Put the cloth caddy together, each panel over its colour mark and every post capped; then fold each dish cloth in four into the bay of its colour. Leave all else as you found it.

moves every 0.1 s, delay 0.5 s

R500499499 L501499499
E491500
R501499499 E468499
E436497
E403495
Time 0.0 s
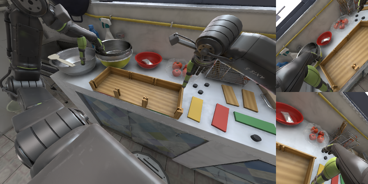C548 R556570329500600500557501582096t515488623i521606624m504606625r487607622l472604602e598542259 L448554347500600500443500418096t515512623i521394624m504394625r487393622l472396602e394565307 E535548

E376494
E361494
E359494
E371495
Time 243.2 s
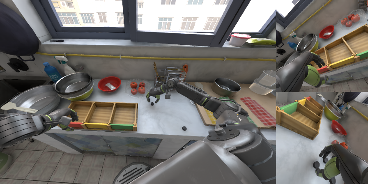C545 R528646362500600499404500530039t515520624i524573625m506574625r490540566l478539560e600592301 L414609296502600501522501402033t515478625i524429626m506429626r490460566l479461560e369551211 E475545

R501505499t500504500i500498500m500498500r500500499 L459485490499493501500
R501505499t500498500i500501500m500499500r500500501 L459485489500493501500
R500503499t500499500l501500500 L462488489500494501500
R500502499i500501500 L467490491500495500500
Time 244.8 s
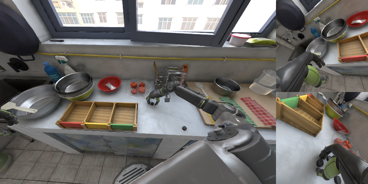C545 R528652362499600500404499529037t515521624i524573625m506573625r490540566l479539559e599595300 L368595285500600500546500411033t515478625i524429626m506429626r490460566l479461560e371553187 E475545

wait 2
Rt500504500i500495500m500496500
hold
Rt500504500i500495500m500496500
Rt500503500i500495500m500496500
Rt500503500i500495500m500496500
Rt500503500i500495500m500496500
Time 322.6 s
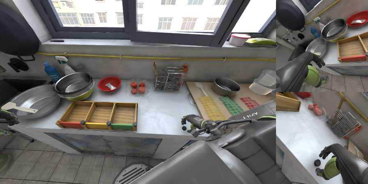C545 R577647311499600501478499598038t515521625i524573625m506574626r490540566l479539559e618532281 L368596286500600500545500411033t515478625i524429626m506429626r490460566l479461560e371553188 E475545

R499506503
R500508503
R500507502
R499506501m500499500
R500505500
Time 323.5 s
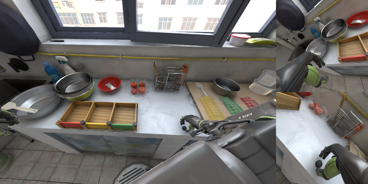C545 R576651312499600501478499598038t515521625i524573625m506574626r490540566l479539559e618537283 L368596286500600500545500411033t515478625i524429626m506429626r490460566l479461560e371553188 E475545

hold
hold
Rt500506500i500495500m500495500
hold
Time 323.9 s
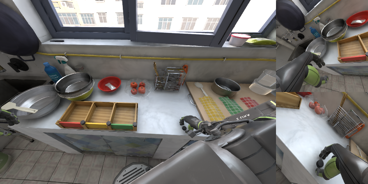C545 R576653313499600501478499598037t515521625i524573625m506573625r490540566l479539559e618539283 L368596286500600500545500411033t515478625i524429626m506429626r490460566l479461560e371553188 E475545

Ri500495500m500495500
Rt500505500i500494500m500494500
Rt500505500i500495500m500495500
Rt500505500i500494500m500494500
Rt500500499i500494500m500500499
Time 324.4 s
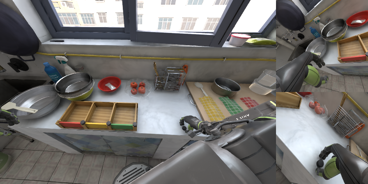C545 R576653313499600501478499598030t515525625i524569626m506569626r490540566l479539559e618539283 L368596286500600500545500411033t515478625i524429626m506429626r490460566l479461560e371553188 E475545

Rt500504499i500498500m500497499
Rt501511497i499497498m500495498r500500499l500500499
Rt501514497i499497498m500494498r500500497l500500497
R500500500i499496498
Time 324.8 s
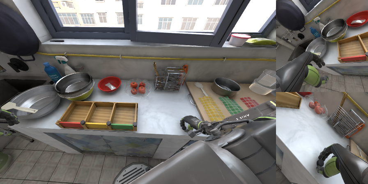C545 R576653313499600501478499598021t515528625i524563626m506564626r490540566l479539559e618539283 L368596286500600500545500411033t515478625i524429626m506429626r490460566l479461560e371553188 E475545

Rt501511497r500500497
Ri499495499r500500497l501501498
Rl501501498
Rr500500497l500501498
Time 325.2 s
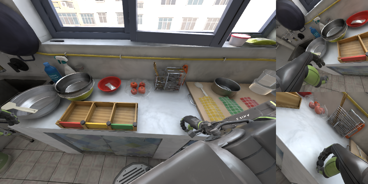C545 R576653313499600501478499598019t515529624i524562625m506564626r490540565l479540558e618539283 L368596286500600500545500411033t515478625i524429626m506429626r490460566l479461560e371553188 E475545

hold
Rr500501497l500500498
hold
Rl500501498
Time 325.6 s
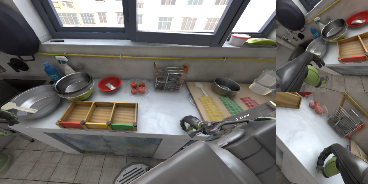C545 R576653313499600501478499598019t515529624i524562626m506564626r490540561l479540555e619539283 L368596286500600500545500411033t515478625i524429626m506429626r490460566l479461560e371553188 E475545

R500499500r499501498
R500498500
R500496500
R500494500
R500492500
R500491500
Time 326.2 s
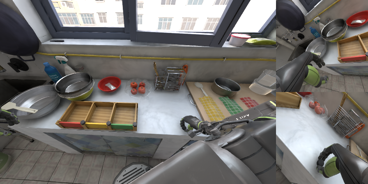C545 R576653313499600501478499598019t515529624i524562626m506564626r490541557l478541552e619539283 L368596286500600500545500411033t515478625i524429626m506429626r490460566l479461560e371553188 E475545

R499491502
R497490507
R493489515
R490488524499500500500
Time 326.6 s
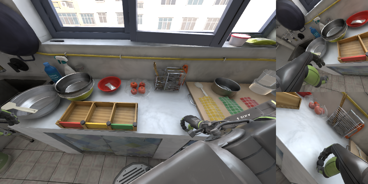C545 R576651313500600501478499598019t515529624i524562626m506564626r490542556l478542551e618537283 L368596286500600500545500411033t515478625i524429626m506429626r490460566l479461560e371553188 E475545

R486488530
R482488531e495500512
R476488529500499500500
R471488526
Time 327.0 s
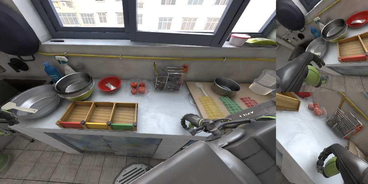C545 R575647315499600501478499598019t515529624i524562626m506564626r490542556l478542551e618533282 L368596286500600500545500411033t515478625i524429626m506429626r490460566l479461560e371553188 E475545

R467489523500499500500
R466490521500498500500
R465490520500498500500
R463490519501498500500
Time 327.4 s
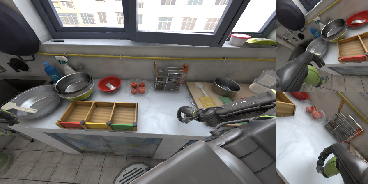C545 R567642329500600500477500597019t515529624i524562626m506564626r490542556l478542551e616533286 L368596286500600500545500411033t515478625i524429626m506429626r490460566l479461560e371553188 E475545

R463490516501497500500
R464490513500497500500
R463490508500496500500
R461491502501494500500
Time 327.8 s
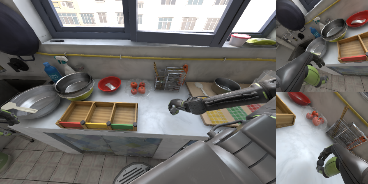C545 R554638337500600499475501597019t515529624i524562626m506564626r490542556l478542551e616544291 L368596286500600500545500411033t515478625i524429626m506429626r490460566l479461560e371553188 E475545

R459491499501493500500
R459492498500492500500
R459492498500492500500
R460491497500492500500
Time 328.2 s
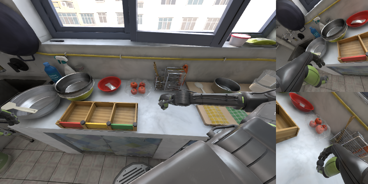C545 R538634343500600499472501596019t515529624i524562626m506564626r490542556l478542551e614575291 L368596286500600500545500411033t515478625i524429626m506429626r490460566l479461560e371553188 E475545

R459491497501493501500
R459492497501493501500
R462493497500493500500
R467492497500494500500
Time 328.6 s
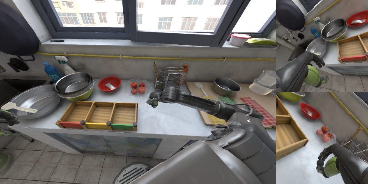C545 R521631343500600499462501592019t516529624i524562626m506564626r490542556l478542551e601594298 L368596286500600500546500411033t515478625i524429626m506429626r490460566l479461560e371553188 E475545

R475493498500495500500
R484495498500497501500t500510497r500501500l500500499
R492497499500498501500
R498498499
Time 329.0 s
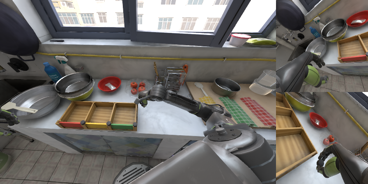C545 R503628342500600500452500588019t516529624i524562626m506564626r490542556l478542551e585603306 L368596286500600500545500411033t515478625i524429626m506429626r490460566l479461560e371553188 E475545

hold
R501499499
hold
hold
